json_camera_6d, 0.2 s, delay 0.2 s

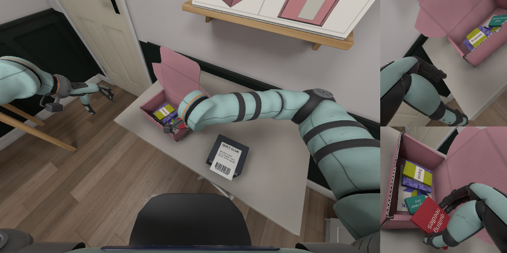R -15 -23 483, 0 51 86, -21 -84 50, 47, tips 13 7 104, 18 67 106, 3 67 105. L -326 -81 473, 0 51 86, -58 70 -42, 70, tips 13 3 104, 17 -78 107, 3 -82 105. Base. Head 0 47. Camera 1275, 0 -51 -86
{"right": {"position": [-0.015, -0.023, 0.483], "rotation": [-0.977, 0.184, -0.110, -0.214, -0.838, 0.501], "gripper": 0.047, "thumb": [0.013, 0.007, 0.104], "index": [0.018, 0.067, 0.106], "middle": [0.003, 0.067, 0.105]}, "left": {"position": [-0.326, -0.081, 0.473], "rotation": [0.815, 0.498, -0.295, -0.579, 0.698, -0.421], "gripper": 0.070, "thumb": [0.013, 0.003, 0.104], "index": [0.017, -0.078, 0.107], "middle": [0.003, -0.082, 0.105]}, "base": [0.000, 0.000, 0.000], "head": [0.002, 0.821]}

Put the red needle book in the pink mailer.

{"right": {"position": [-0.046, -0.049, 0.504], "rotation": [-0.998, -0.061, 0.031, 0.068, -0.858, 0.510], "gripper": 0.032, "thumb": [0.013, 0.011, 0.104], "index": [0.018, 0.065, 0.105], "middle": [0.003, 0.066, 0.105]}, "left": {"position": [-0.325, -0.081, 0.473], "rotation": [0.815, 0.499, -0.294, -0.579, 0.698, -0.421], "gripper": 0.070, "thumb": [0.013, 0.002, 0.104], "index": [0.018, -0.082, 0.105], "middle": [0.003, -0.082, 0.105]}, "base": [0.000, 0.000, 0.000], "head": [0.005, 0.821]}
